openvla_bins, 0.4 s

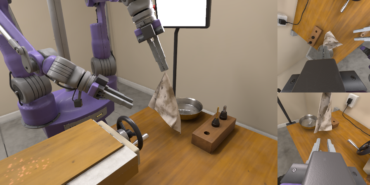R -33 36 596, 87 44 22, 3 39 -92, 24. L 80 -82 552, 40 88 26, -90 32 31, 2. Camera 420, -6 -90 -43

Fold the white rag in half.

127 129 136 136 147 120 77 128 128 128 128 128 128 8
